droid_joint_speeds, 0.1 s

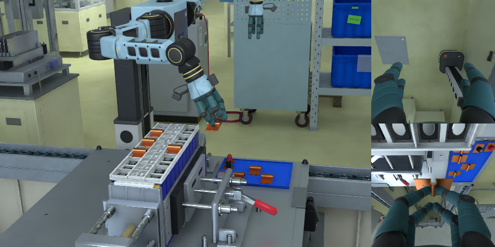R joints 93 113 -92 98 -83 63 73, 383 -606 251, 47 0 -88, 0 100 0, 6, tips 18 -10 130, 19 12 130, -19 5 130, -19 -6 130. L joints -5 108 19 121 112 -92 125, 370 342 337, 0 0 -100, 0 -100 0, 112, tips 19 66 131, 19 -66 131, -19 -66 131, -19 66 131. Torso joints 821. Base. Camera 666 -2009 734, -25 91 -33, 97 25 -3

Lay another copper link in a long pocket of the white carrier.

[0.20, 0.25, -0.03, -0.29, 0.12, 0.24, -0.55, 1.00, 0.000, 0.000, 0.000, 0.000, 0.000, 0.000, 0.000, 0.000, 0.000, 0.000, 0.000, 0.000, -0.01, 0.01, 0.00, -0.01, 0.00, 0.01, 0.00, 0.00, 0.000, 0.000, 0.000, 0.000, 0.000, 0.000, 0.000, 0.000, 0.000, 0.000, 0.000, 0.000, 0.000, 0.000, 0.000, 0.00]
